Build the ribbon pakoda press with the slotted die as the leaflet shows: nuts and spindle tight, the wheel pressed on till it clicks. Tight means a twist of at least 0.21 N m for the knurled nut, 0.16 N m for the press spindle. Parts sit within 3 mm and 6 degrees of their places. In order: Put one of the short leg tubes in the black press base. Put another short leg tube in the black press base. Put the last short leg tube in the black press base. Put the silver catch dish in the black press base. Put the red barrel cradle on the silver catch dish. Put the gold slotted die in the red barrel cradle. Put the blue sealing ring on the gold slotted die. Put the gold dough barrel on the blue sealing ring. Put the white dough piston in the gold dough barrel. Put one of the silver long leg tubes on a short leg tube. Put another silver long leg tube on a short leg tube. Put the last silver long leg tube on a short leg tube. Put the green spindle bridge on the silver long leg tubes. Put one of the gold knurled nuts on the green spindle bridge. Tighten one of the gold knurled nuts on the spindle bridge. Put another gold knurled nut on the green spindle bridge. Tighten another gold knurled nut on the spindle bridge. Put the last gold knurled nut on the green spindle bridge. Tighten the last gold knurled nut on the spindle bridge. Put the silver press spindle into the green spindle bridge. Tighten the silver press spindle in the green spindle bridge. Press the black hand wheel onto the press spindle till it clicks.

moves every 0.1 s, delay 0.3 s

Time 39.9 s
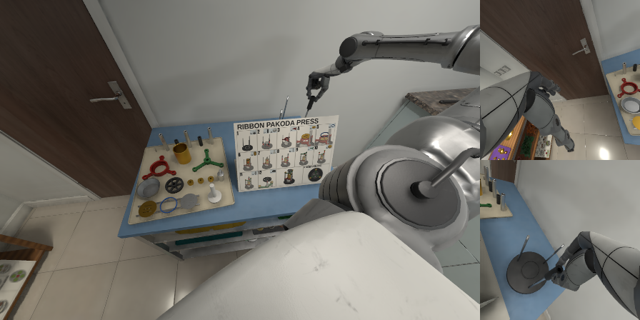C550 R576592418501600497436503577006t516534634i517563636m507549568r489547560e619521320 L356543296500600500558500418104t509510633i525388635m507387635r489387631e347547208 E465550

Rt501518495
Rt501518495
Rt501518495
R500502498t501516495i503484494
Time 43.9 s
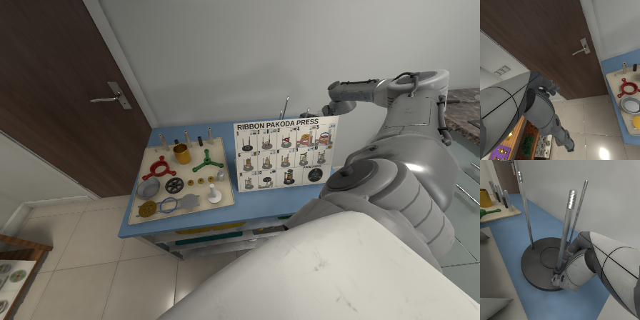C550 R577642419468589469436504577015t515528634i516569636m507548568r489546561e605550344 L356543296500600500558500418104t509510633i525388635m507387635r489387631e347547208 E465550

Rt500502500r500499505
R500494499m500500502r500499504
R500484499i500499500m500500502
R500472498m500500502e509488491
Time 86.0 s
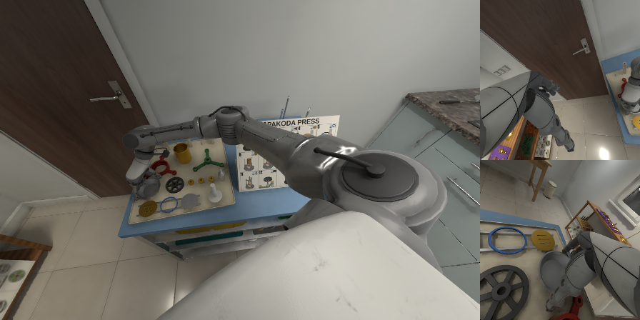C550 R399651339500600500446499416074t509490633i516612634m507547580r489544571e493577352 L357543295500600500558500418104t509510633i525388635m507387635r489387631e348546208 E465550

Rt501504500
Rt500503501i500499501
Rt500510502i500492502m500500498r500500498
Rt500516502i501484502m500500496r500500497
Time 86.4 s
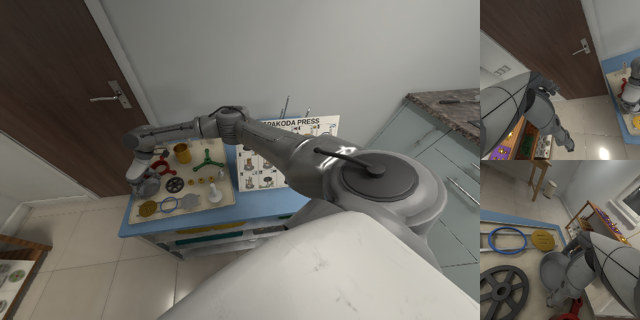C550 R399651339500600500446500416064t510495634i516604635m507547580r489544571e493577352 L357543295500600500558500418104t509510633i525388635m507387635r489387631e348546208 E465550

Rt500517502i501482502r500500497
Rt500517502m500500497r500500497
Rt500517502m500500497r500500497
Rt500517501m500500497r500500497
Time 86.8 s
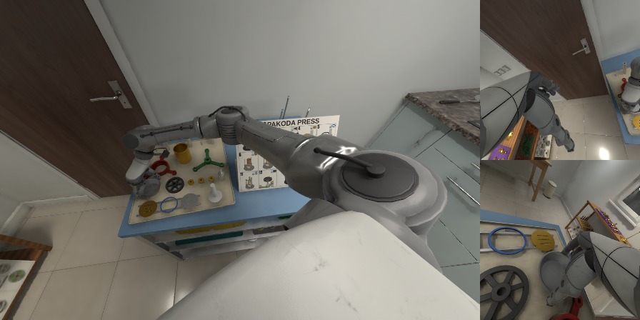C550 R399651339500600500446500416062t510497634i517602636m507547577r489544568e493577352 L357543295500600500558500418104t509510633i525388635m507387635r489387631e348546208 E465550

Rt500517501m500500497r500500497
Rt500517501m500500497r500501497
R502497500t500517502m500500497r500501497
R502488500t500516502m500500497e498491502
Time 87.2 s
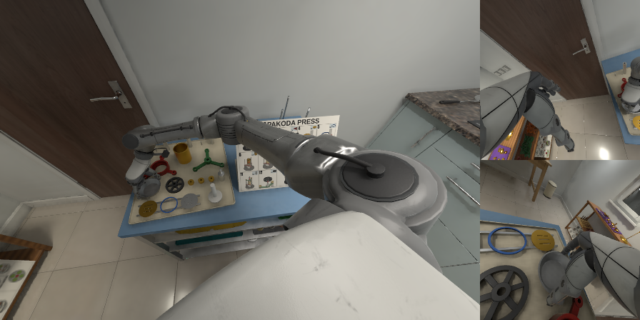C550 R399651339500600500446500416062t510497634i517603636m507547573r489544565e493577352 L357543295500600500558500418104t509510633i525388635m507387635r489387631e348546208 E465550

R501477499t500516502m500500497r500501498
R501464499t500517502m500501498
R502453499t500517502m500501498r500501499
R502443500t500517502i500484501r499501499e504468510
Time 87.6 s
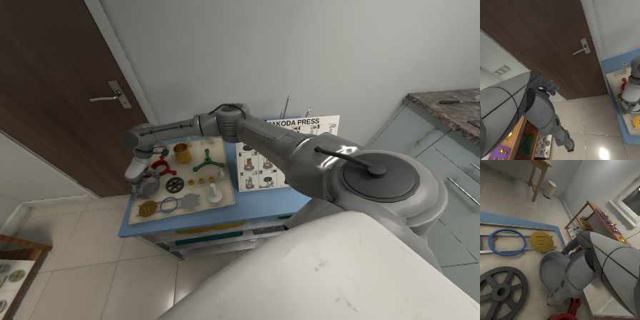C550 R399646339500600500446500416062t510497634i517603636m507547569r489545562e494574353 L357543295500600500558500418104t509510633i525388635m507387635r489387631e348546208 E465550

R501436500t500517501
R501432500t500517501
R502431500t500517502
R505432501499501500500t500517502e501464504
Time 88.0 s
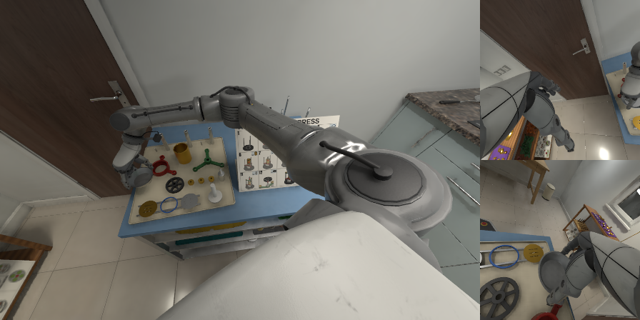C550 R399623339499600500446500416062t510497634i517602636m507548567r489546560e496561358 L357543295500600500558500418104t509510633i525388635m507387635r489387631e348546208 E465550

R510435505500503500500t500517502e507462506
R525445513500504499500t500517502e522469510
R542458521499504499500t500517502e538480514 Le500502503
R554474528499505500500t500517502e552487516
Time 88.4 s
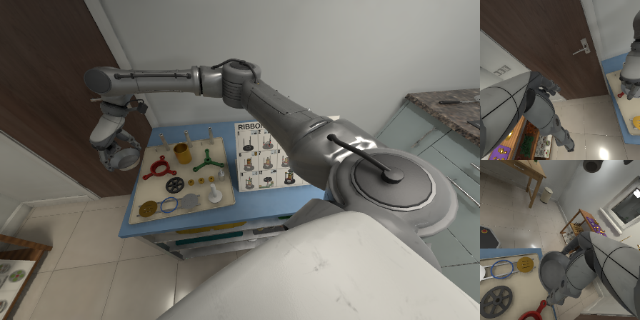C550 R400595340499600501444500417062t510497634i517602636m507548567r488546560e500546361 L357543295500600500558500418104t509510633i525388635m507387635r489387631e348547208 E465550

R559488531499507500500t501517502
R560494532499508499500t501517502
R561499531499508499500t501517502
R561500531500508499500t501517502e560497502
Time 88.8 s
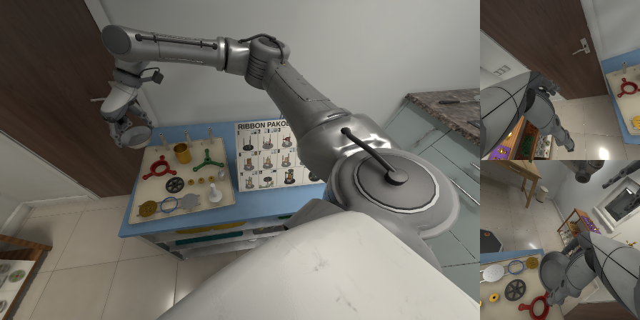C550 R420582350499600501438500422062t510497634i517602636m507548567r488546560e521538368 L357543295500600500558500418104t509510633i525388635m507387635r489387631e348546208 E465550

R561499531500508499500t501517502e557494498
R561499531499509499500t501517502e556495494
R561500532499510499500t501517502
R561500532500510499500t501517502
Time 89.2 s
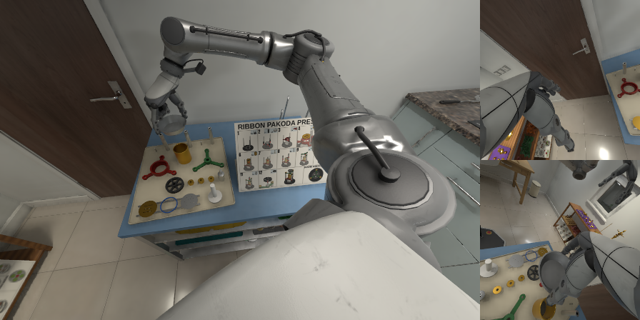C550 R446582364499600501429500430062t510497634i517602636m507548567r488546560e548537369 L357543295500600500558500418104t509510633i525388635m507387635r489387631e348547208 E465550

R561500532500510499500t501517502
R561500531500510499500t501517502e545493483
R561499531500510499500t501517502e540491482
R560499531500510499500t501517502e536492481
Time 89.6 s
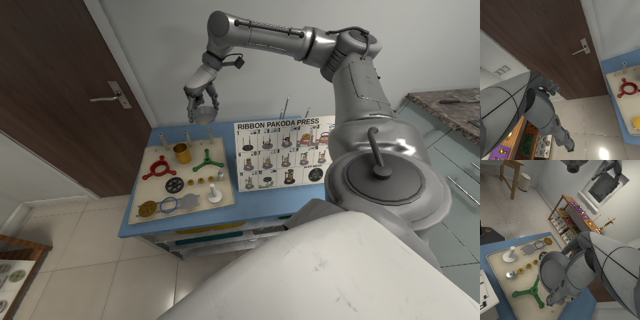C550 R471582377499600500419499441062t510497634i517602636m507548567r488546560e571535364 L356543295500600500558500418104t509510633i525388635m507387635r489387631e347547208 E465550

R560499531499510499500t501517502e531492481
R560499531500510499500t501517502
R559499531500510499500t501517502
R559498530500510499500t501517502
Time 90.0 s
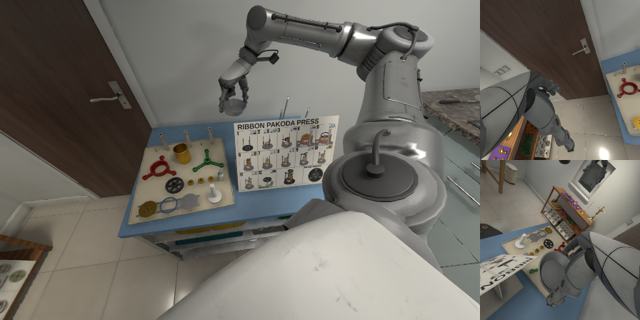C550 R497582391499600500411499454062t510497634i517602636m507548567r488546560e588531355 L356543295500600500558500418104t509510633i525388635m507387635r489387631e347547208 E465550

R559498530500509499500t501517502
R560499530500508499500t501517502
R559500530500508499500t501517502
R559502530501508499500t501517502e503501498
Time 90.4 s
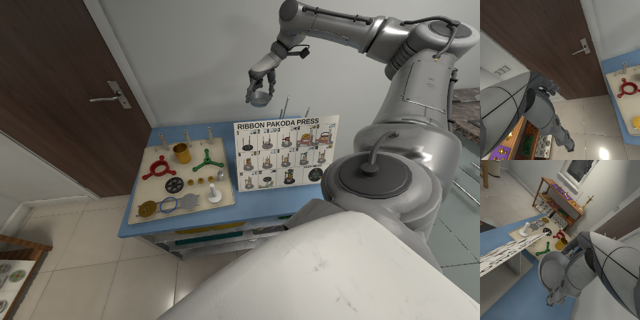C550 R522581405499600500405499467062t510497634i517602636m507548567r488546560e598528348 L356542295500600500558500418104t509510633i525388635m507387635r489387631e347546208 E465550

R557508529501507499500t501517502e498503503
R551521526500506499500t501517502e494510507
R542533521500504499500t501517502
R526539513501503499500t501517502
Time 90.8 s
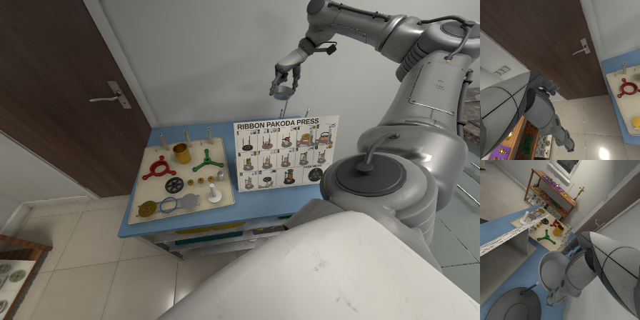C550 R547583418499600500402499478062t510497634i517602636m507548567r488546560e600529346 L356543296500600500558500418104t509510633i525388635m507387635r489387631e347547208 E465550

R511538505501502499500t501517502
R502530500t501517502
R499520498t501517502
R499510498t501517502
